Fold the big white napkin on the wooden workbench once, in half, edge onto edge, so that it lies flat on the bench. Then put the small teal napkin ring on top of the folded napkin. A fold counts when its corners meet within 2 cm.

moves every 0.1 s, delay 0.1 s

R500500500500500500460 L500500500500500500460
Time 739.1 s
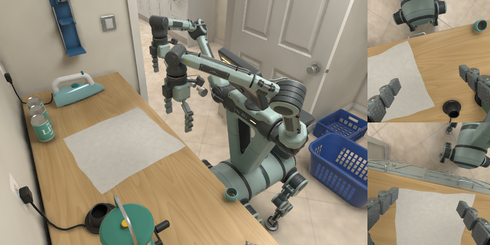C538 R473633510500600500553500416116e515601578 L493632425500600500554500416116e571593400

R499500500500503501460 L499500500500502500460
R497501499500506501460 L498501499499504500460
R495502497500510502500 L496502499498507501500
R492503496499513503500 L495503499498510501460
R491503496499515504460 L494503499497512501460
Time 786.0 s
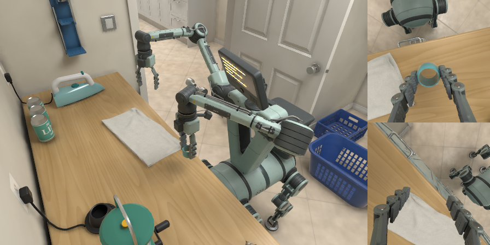C538 R451656533500600500592500462080e516609587 L499665425501600500554499416045e569610379

L465503536e465500531
L465503535e467502533
L465505535e468505534
L465506536e468507536
L465507536e469509538
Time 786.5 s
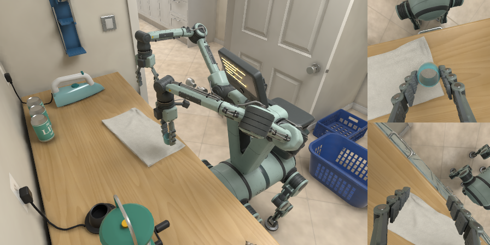C538 R451656533500600500592500462080e516609587 L480667445501600500554499416045e549610397

L465508535e471512540
L465510534e473516541
L467512533e475519542
L471515528e480519537
L477517522e485518530
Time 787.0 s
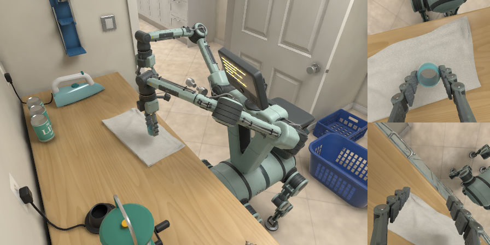C538 R451656533500600500592500462080e516609587 L461672465501600500554499416045e532618421

L485516514
L491515507
L496511502
L499508500501501500522
hold
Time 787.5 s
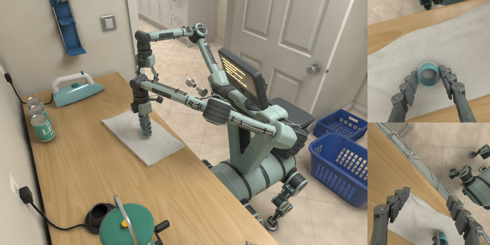C538 R451656533500600500592500462080e516609587 L453680472500600500554500416045e527626430

L500501499500500500500
hold
hold
hold
hold
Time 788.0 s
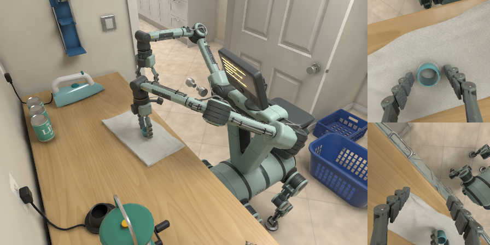C538 R451656533500600500592500462080e516609587 L453681472500600500553500415067e527626430

hold
L500492500
L502483500
L506475499
L509470498e509484500
L515466496e513479495
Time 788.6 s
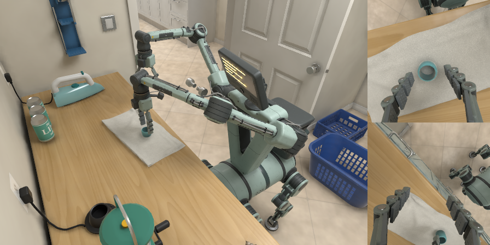C538 R451656533500600500592500462080e516609587 L455673472500600500553500415067e528624430

L521465495e515478489
L523469494e516480487
L521475495
L516482496
L510487497
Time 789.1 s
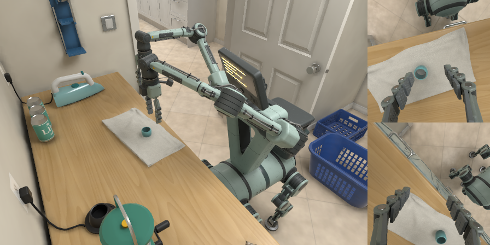C538 R451656533500600500592500462080e516609587 L466656469500600500553500415067e536612425

L505494499
hold
L500500500
hold
hold
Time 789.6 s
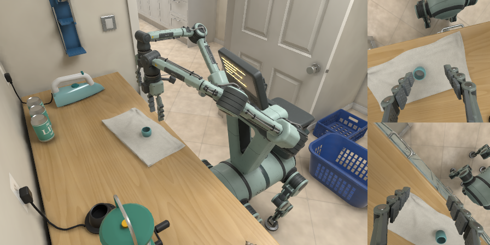C538 R451656533500600500592500462080e516609587 L468653469500600500553500415067e538611423

hold
hold
hold
hold
